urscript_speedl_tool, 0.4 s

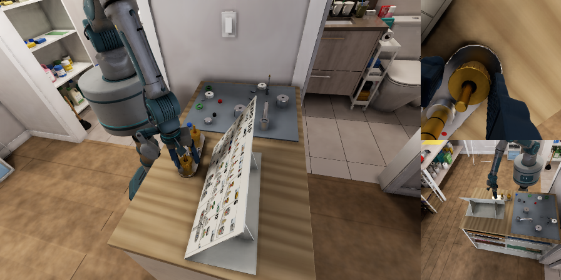R -157 566 463, 0 100 0, -97 0 -23, 54. Base. Camera 615, -6 70 71, 100 8 0

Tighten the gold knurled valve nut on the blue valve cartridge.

speedl(in_tool([0.000, -0.003, 0.002, 0.00, 0.00, -0.01]), a=5)
rq_move(148)
set_base([0.000, 0.000, 0.000])
